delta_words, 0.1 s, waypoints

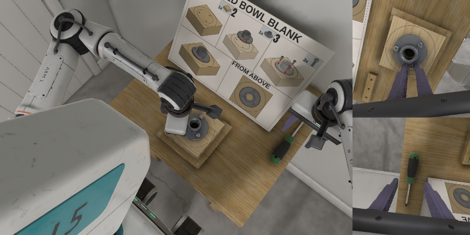R 294 734 208, 0 100 0, -76 0 65, 64. L -19 763 258, 1 100 8, -19 8 -98, 18. Base. Camera 1641, -5 94 34, 100 5 0

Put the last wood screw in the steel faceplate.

R left 1 tipaway 0 L right 0 tipaway 0 open 4 B500500500
